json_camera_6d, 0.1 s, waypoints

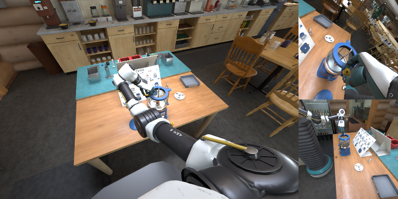R -16 -39 773, 0 67 74, 99 -10 8, 22, tips 15 28 125, 24 65 125, 6 65 126, -10 40 66, -22 39 59. Base. Head -25 48. Camera 839, 0 -67 -74
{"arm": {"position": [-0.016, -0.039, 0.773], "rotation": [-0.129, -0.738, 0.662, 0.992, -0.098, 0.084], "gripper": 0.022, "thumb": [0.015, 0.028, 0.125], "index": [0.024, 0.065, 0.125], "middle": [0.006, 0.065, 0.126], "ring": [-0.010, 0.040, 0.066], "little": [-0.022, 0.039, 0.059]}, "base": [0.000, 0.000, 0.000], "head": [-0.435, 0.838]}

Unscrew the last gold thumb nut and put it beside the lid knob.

{"arm": {"position": [-0.016, -0.038, 0.774], "rotation": [-0.142, -0.736, 0.662, 0.990, -0.107, 0.093], "gripper": 0.004, "thumb": [0.016, 0.043, 0.121], "index": [0.023, 0.059, 0.124], "middle": [0.006, 0.056, 0.123], "ring": [-0.010, 0.040, 0.063], "little": [-0.021, 0.039, 0.056]}, "base": [0.000, 0.000, 0.000], "head": [-0.432, 0.839]}
